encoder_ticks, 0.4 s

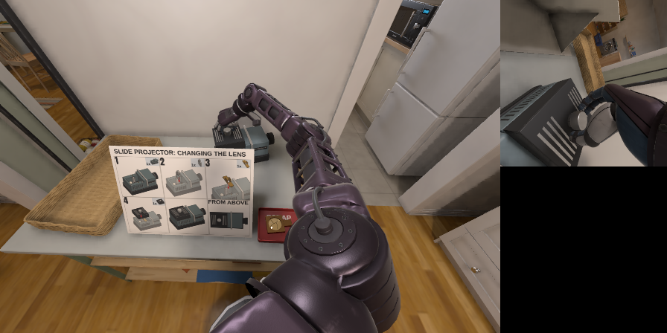R joints 55 58 -38 54 94 -65 -85, 583 -449 163, 35 -21 -91, 53 85 1, 38, tips 11 12 104, 19 63 106, 4 62 106, -9 36 47, -18 35 43. Torso joints 670. Base. Head -48 47. Camera 105 -63 610, 45 -50 -74, -74 -67 0
2675,2706,1616,2667,3121,1312,1085,38,11,12,104,19,63,106,4,62,106,-9,36,47,-18,35,43,670,0,0,2048,1504,2588

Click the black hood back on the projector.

2672,2797,1621,2860,3121,1287,1236,62,13,2,104,19,76,106,5,76,106,-9,35,53,-18,34,49,671,0,0,2048,1504,2588
